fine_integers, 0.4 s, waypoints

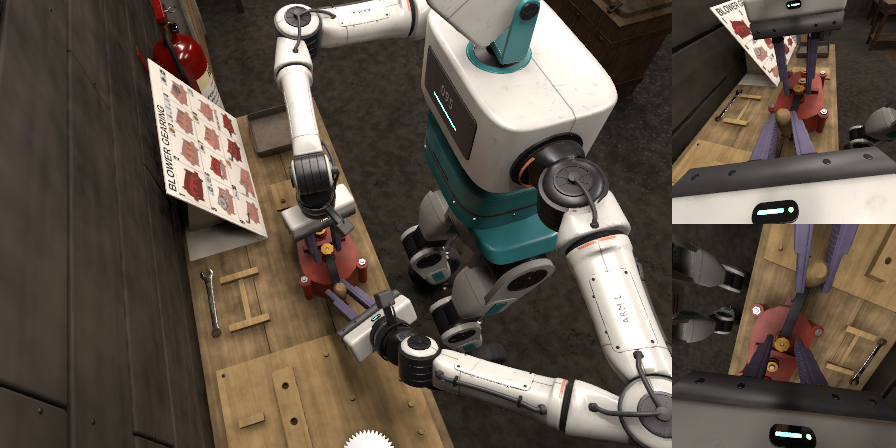R 409 66 940, 0 0 -100, 98 22 0, 40. L 410 173 956, 30 -79 -53, -94 -35 0, 23. Base. Camera 459 559 1824, -8 -52 -85, -96 27 -7
40885,6632,94003,-19672,-24486,-49,4008,40982,17338,95576,19301,-13385,10720,2322,0,0,0

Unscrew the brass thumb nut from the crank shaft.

40880,6634,94038,-19647,-24504,-47,8,40963,17344,95597,19298,-13394,10712,0,-3,1,1
